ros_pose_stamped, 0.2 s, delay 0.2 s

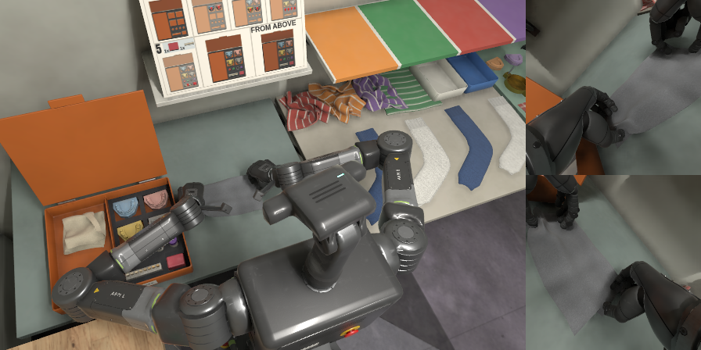R 437 -45 816, 3 1 -100, 93 36 4, 16, tips 16 25 123, 16 67 124, 6 44 71, -10 40 63, -21 39 57. L 429 154 818, 7 -2 -100, -96 26 -8, 37, tips 15 -20 125, 21 -72 126, 4 -72 126, -13 -72 121, -28 -74 109. Base. Camera -114 215 1901, 46 -23 -86, -34 -94 7
right_pose: {position: {x: 0.4370, y: -0.0453, z: 0.8165}, orientation: {x: 0.566, y: 0.824, z: 0.015, w: 0.011}}
right_gripper: {position: 0.0158}
right_thumb: {thumb_x: 0.0158, thumb_y: 0.0245, thumb_z: 0.1233}
right_index: {index_x: 0.0164, index_y: 0.0668, index_z: 0.1239}
right_middle: {middle_x: 0.0060, middle_y: 0.0438, middle_z: 0.0711}
right_ring: {ring_x: -0.0100, ring_y: 0.0401, ring_z: 0.0633}
right_little: {little_x: -0.0211, little_y: 0.0393, little_z: 0.0572}
left_pose: {position: {x: 0.4289, y: 0.1538, z: 0.8179}, orientation: {x: -0.607, y: 0.794, z: -0.032, w: 0.021}}
left_gripper: {position: 0.0366}
left_thumb: {thumb_x: 0.0150, thumb_y: -0.0202, thumb_z: 0.1249}
left_index: {index_x: 0.0207, index_y: -0.0721, index_z: 0.1257}
left_middle: {middle_x: 0.0038, middle_y: -0.0716, middle_z: 0.1257}
left_ring: {ring_x: -0.0127, ring_y: -0.0724, ring_z: 0.1215}
left_little: {little_x: -0.0277, little_y: -0.0741, little_z: 0.1091}
base: {forward: 0.0000, left: 0.0000, turn_left: 0.000}

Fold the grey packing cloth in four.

right_pose: {position: {x: 0.4374, y: -0.0452, z: 0.8162}, orientation: {x: 0.566, y: 0.824, z: 0.015, w: 0.011}}
right_gripper: {position: 0.0336}
right_thumb: {thumb_x: 0.0147, thumb_y: 0.0116, thumb_z: 0.1240}
right_index: {index_x: 0.0150, index_y: 0.0824, index_z: 0.1248}
right_middle: {middle_x: 0.0060, middle_y: 0.0438, middle_z: 0.0741}
right_ring: {ring_x: -0.0100, ring_y: 0.0401, ring_z: 0.0635}
right_little: {little_x: -0.0211, little_y: 0.0401, little_z: 0.0576}
left_pose: {position: {x: 0.4281, y: 0.1540, z: 0.8144}, orientation: {x: -0.607, y: 0.794, z: -0.031, w: 0.021}}
left_gripper: {position: 0.0388}
left_thumb: {thumb_x: 0.0150, thumb_y: -0.0182, thumb_z: 0.1248}
left_index: {index_x: 0.0207, index_y: -0.0722, index_z: 0.1257}
left_middle: {middle_x: 0.0039, middle_y: -0.0716, middle_z: 0.1256}
left_ring: {ring_x: -0.0127, ring_y: -0.0722, ring_z: 0.1214}
left_little: {little_x: -0.0276, little_y: -0.0741, little_z: 0.1091}
base: {forward: 0.0001, left: 0.0000, turn_left: 0.000}
